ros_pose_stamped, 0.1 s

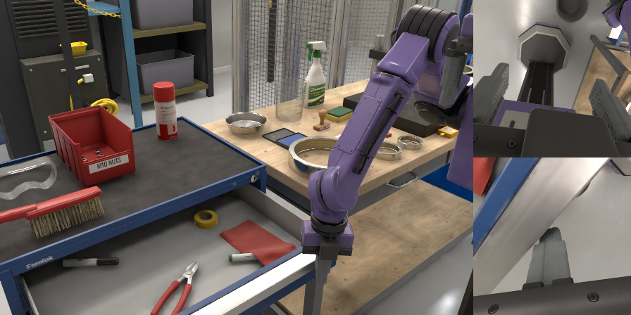R 504 -198 68, 0 -2 -100, -77 64 -1, 0. L 424 -13 474, 0 0 -100, 0 -100 0, 94. Camera 1040 225 683, -53 -71 -46, -80 60 0
right_pose: {position: {x: 0.5039, y: -0.1978, z: 0.0680}, orientation: {x: 0.422, y: -0.906, z: 0.008, w: 0.005}}
right_gripper: {position: 0.0000}
left_pose: {position: {x: 0.4236, y: -0.0128, z: 0.4738}, orientation: {x: 1.000, y: 0.000, z: 0.000, w: 0.001}}
left_gripper: {position: 0.0940}

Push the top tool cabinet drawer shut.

right_pose: {position: {x: 0.5042, y: -0.2525, z: 0.0677}, orientation: {x: 0.421, y: -0.904, z: 0.067, w: 0.033}}
left_pose: {position: {x: 0.4239, y: -0.0143, z: 0.4737}, orientation: {x: 1.000, y: 0.000, z: 0.000, w: 0.000}}
